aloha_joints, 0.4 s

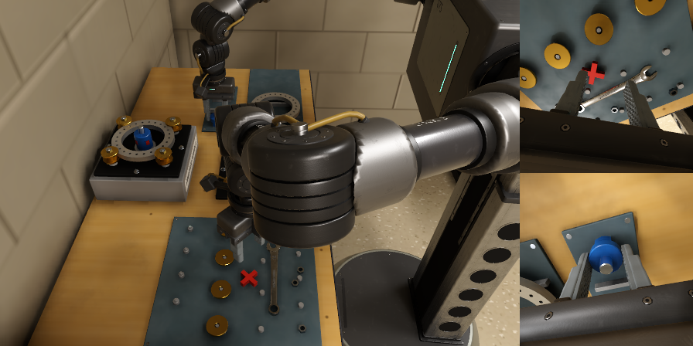R joints 91 19 -118 67 -65 11 -131, 620 -232 24, 0 0 -100, 100 3 0, 39. L joints 101 37 -118 115 -67 -2 126, 466 267 76, 1 0 -100, -63 -77 0, 48. Torso joints 730. Base. Camera 399 752 727, 7 -73 -68, -100 -10 0
[1.755, 0.650, -2.058, 2.011, -1.169, -0.029, 2.206, 0.43, 1.584, 0.323, -2.053, 1.170, -1.132, 0.192, -2.284, 0.35, 0.730, 0.000, 0.000, 0.000]

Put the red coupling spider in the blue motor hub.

[1.712, 0.700, -2.102, 1.974, -1.124, -0.073, 2.115, 0.43, 1.582, 0.322, -2.054, 1.168, -1.130, 0.192, -2.285, 0.00, 0.731, 0.000, 0.000, 0.000]
